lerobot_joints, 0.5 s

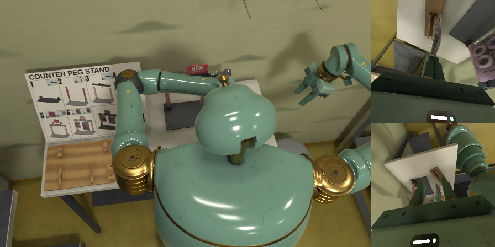R joints 99 65 -92 106 -98 97 -91, 435 -271 254, -7 37 -93, -98 -19 0, 40. L joints 87 17 -91 112 90 -81 58, 401 -61 188, 19 -38 -91, 89 46 0, 0. Torso joints 371. Base. Camera -277 90 1232, 51 3 -86, 6 -100 0
{"right_j1.pos": 99.1, "right_j2.pos": 65.0, "right_j3.pos": -91.6, "right_j4.pos": 105.6, "right_j5.pos": -98.0, "right_j6.pos": 96.5, "right_j7.pos": -91.2, "right_grip.pos": 37, "left_j1.pos": 86.7, "left_j2.pos": 17.3, "left_j3.pos": -91.2, "left_j4.pos": 112.0, "left_j5.pos": 90.3, "left_j6.pos": -81.2, "left_j7.pos": 57.9, "left_grip.pos": 0, "t1.pos": 371.2, "forward.pos": 0.0, "left.pos": 0.0, "turn_left.pos": 0.0}

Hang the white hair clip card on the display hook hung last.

{"right_j1.pos": 99.1, "right_j2.pos": 65.0, "right_j3.pos": -91.7, "right_j4.pos": 105.6, "right_j5.pos": -98.0, "right_j6.pos": 96.6, "right_j7.pos": -91.2, "right_grip.pos": 37, "left_j1.pos": 87.5, "left_j2.pos": 30.3, "left_j3.pos": -88.1, "left_j4.pos": 117.8, "left_j5.pos": 97.7, "left_j6.pos": -79.8, "left_j7.pos": 42.0, "left_grip.pos": 0, "t1.pos": 371.2, "forward.pos": -0.1, "left.pos": 0.1, "turn_left.pos": 0.0}
